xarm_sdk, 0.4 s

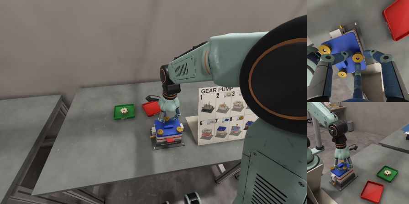R 410 21 127, -1 1 -100, 56 -83 -1, 34, tips 0 -25 147, 22 12 147, -22 12 147. Base. Camera 56 188 619, 69 -19 -70, -27 -96 0
arm.set_servo_cartesian([409.8, 21.2, 127.1, -179.5, 0.2, 34.2])
arm.set_gripper_position(205)
arm.move_thumb(0.0, -25.3, 146.8)
arm.move_index(21.6, 12.2, 146.6)
arm.move_middle(-22.0, 12.4, 146.7)
base.move(0.0, 0.0, 0.0)

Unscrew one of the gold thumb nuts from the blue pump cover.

arm.set_servo_cartesian([409.7, 21.2, 127.2, -179.8, 0.0, -16.4])
arm.move_index(22.2, 12.0, 146.6)
arm.move_middle(-21.6, 12.9, 147.0)
